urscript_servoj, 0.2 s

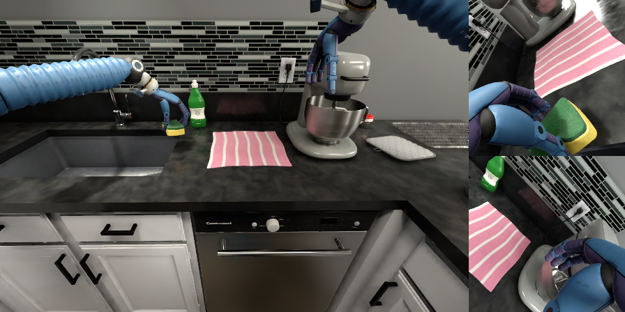R joints 114 50 -69 109 -101 99 -123, 682 -230 1208, 0 0 -100, 100 0 0, 116, tips 15 -27 139, 23 111 142, 6 111 142, -11 112 137. L joints 116 41 -105 75 126 -61 -38, 891 233 1005, 0 0 -100, -41 91 0, 52, tips 16 -6 144, 23 -74 143, 6 -74 142, -11 -71 138. Torso joints 248. Camera 150 -1 1312, 86 -1 -52, -1 -100 0
servoj([1.9891, 0.8646, -1.2066, 1.9100, -1.7662, 1.7237, -2.1546]) # right
rq_move(0) # right
set_thumb([0.015, -0.027, 0.139]) # right
set_index([0.023, 0.111, 0.142]) # right
set_middle([0.006, 0.111, 0.142]) # right
set_ring([-0.011, 0.112, 0.137]) # right
servoj([2.0254, 0.7118, -1.8247, 1.3170, 2.1910, -1.0579, -0.6655]) # left
rq_move(140) # left
set_thumb([0.016, -0.006, 0.144]) # left
set_index([0.023, -0.074, 0.143]) # left
set_middle([0.006, -0.074, 0.142]) # left
set_ring([-0.011, -0.071, 0.138]) # left
set_torso([0.248])

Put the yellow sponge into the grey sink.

servoj([2.0332, 0.7573, -1.8464, 1.2887, 2.1867, -1.0584, -0.6620]) # left
rq_move(173) # left
set_thumb([0.015, -0.009, 0.144]) # left
set_index([0.022, -0.070, 0.142]) # left
set_middle([0.006, -0.073, 0.142]) # left
set_ring([-0.011, -0.068, 0.137]) # left
